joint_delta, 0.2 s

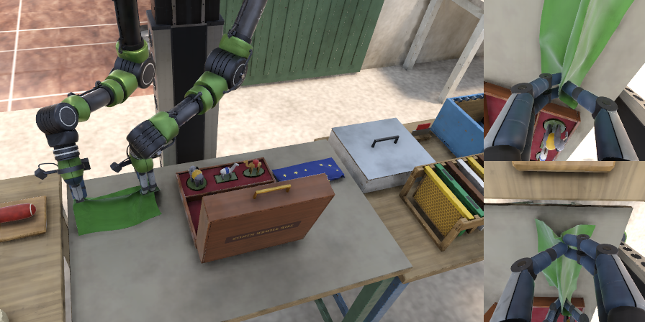R joints 41 -10 115 29 -76 133, 390 -420 88, 1 0 -100, -99 -10 -1, 0, tips 0 -4 141, 12 7 144, -12 6 144. L joints -51 31 59 33 -104 68, 389 -242 76, 9 0 -100, -97 -22 -9, 0, tips 0 4 142, 12 -7 145, -12 -7 144. Torso joints 716. Base. Camera 1184 -293 985, -65 28 -71, 32 94 9

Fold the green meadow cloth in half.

R530483554522463492500t500513493i500489495m500490495 L482469591495469542500t500486493i500514494m500513494 B500500500
